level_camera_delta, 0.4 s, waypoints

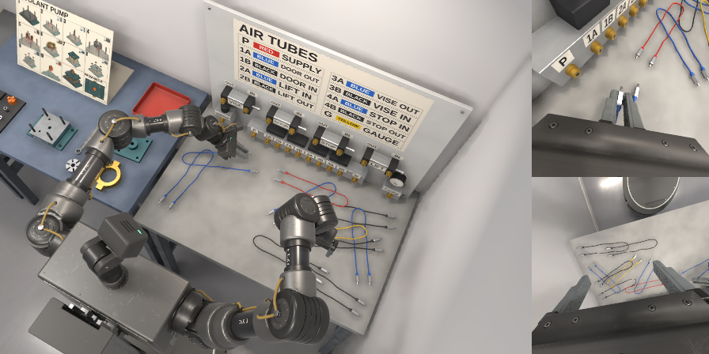R 179 1321 451, 0 100 0, -88 0 47, 110. L -5 1627 895, 63 77 -3, -3 -1 -100, 12. Base. Camera 1692, 4 90 44, 100 -5 0

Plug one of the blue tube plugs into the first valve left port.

R501500500 L511480478494451499488
